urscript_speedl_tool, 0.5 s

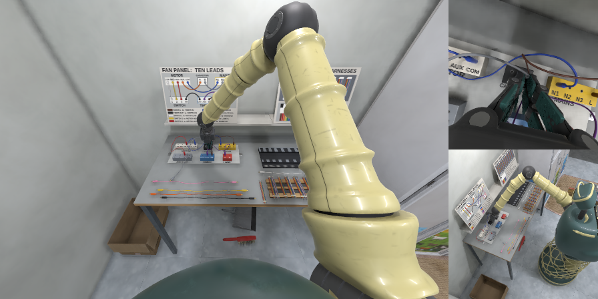R -93 583 743, 0 94 34, 100 0 -1, 8. Base. Head -18 40. Camera 638, 0 64 77, 100 0 0

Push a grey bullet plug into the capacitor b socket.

speedl(in_tool([0.003, -0.001, -0.009, -0.01, 0.00, 0.00]), a=5)
rq_move(202)
set_base([0.000, 0.000, 0.000])
set_head([0.00, 0.00])
